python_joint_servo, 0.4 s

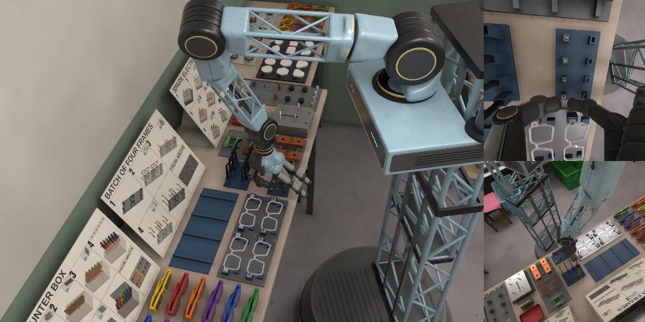R joints 9 78 -18 121 -55 -22 -119, 388 -190 31, -9 3 -100, -92 39 10, 8, tips 0 -17 158, 30 125 157, 0 15 160, -30 125 157. Torso joints 855. Camera 532 1026 1390, -3 -71 -71, -99 11 -7
arm.servo_j([0.161, 1.365, -0.309, 2.115, -0.962, -0.386, -2.071])
arm.gripper.move(0.008)
arm.move_thumb(0.000, -0.017, 0.158)
arm.move_index(0.030, 0.125, 0.157)
arm.move_middle(0.000, 0.015, 0.160)
arm.move_ring(-0.030, 0.125, 0.157)
torso.move(0.855)

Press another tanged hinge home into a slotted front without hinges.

arm.servo_j([0.159, 1.380, -0.311, 2.106, -0.956, -0.392, -2.073])
arm.gripper.move(0.009)
arm.move_index(0.030, 0.124, 0.157)
